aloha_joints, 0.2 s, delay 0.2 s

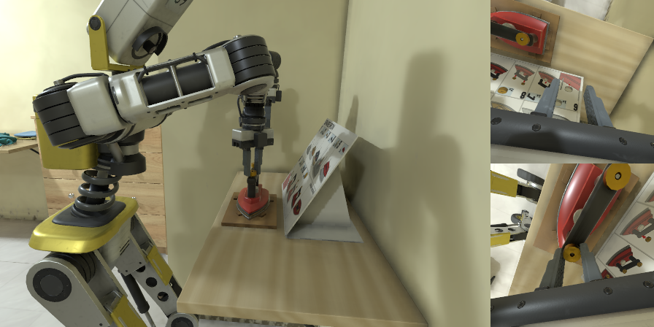R joints 108 -6 -102 88 -71 77 -35, 347 113 135, 0 0 -100, 82 57 0, 25. L joints 116 68 -95 105 -75 106 -143, 396 334 245, 0 0 -100, 3 100 0, 38. Torso joints 380. Base. Camera 340 -710 363, -2 97 -24, 100 2 2
[2.031, 1.182, -1.666, 1.826, -1.313, 1.847, -2.501, 0.35, 1.885, -0.111, -1.780, 1.536, -1.241, 1.348, -0.603, 0.22, 0.380, 0.000, 0.000, 0.000]

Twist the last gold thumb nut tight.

[2.031, 1.183, -1.666, 1.825, -1.314, 1.847, -2.503, 0.35, 1.961, -0.135, -1.856, 1.532, -1.152, 1.272, 0.247, 0.17, 0.380, 0.000, 0.000, 0.000]
